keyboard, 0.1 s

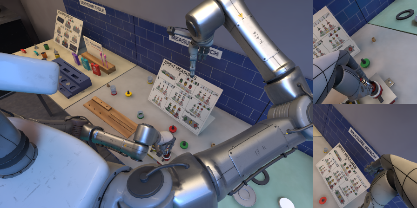R 145 392 589, 0 100 0, 35 0 93, 104, tips 9 -10 133, 25 112 135, 7 113 135, -11 113 131. L 57 809 464, 2 100 -6, -77 -2 -63, 1, tips 16 -37 135, 17 -62 136, 7 -47 77, -11 -44 68. Base. Camera 892, 0 72 70, 100 -1 0

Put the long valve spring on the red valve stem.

L> x1
